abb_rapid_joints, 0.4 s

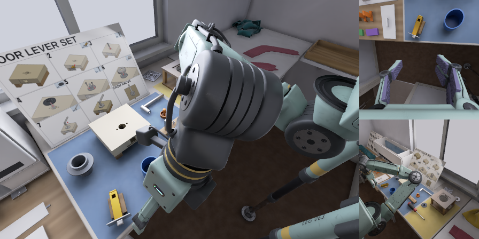R joints -2 103 -61 127 102 -97 -49, 377 376 172, 12 28 -95, 5 -96 -28, 79. Torso joints 566. Base. Camera 301 421 504, 44 -50 -75, -72 -69 4
MoveAbsJ [-1.7,103.2,-61.2,126.6,102.0,-96.7,-49.5], vmax, fine, tool0;
g_MoveTo 78.9;
Set_torso [566.3];
Set_base [0.0,0.0,0.0];

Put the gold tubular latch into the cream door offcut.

MoveAbsJ [9.9,98.2,-65.6,131.8,93.6,-97.3,-74.2], vmax, fine, tool0;
g_MoveTo 70.1;
Set_base [-0.1,0.0,0.0];
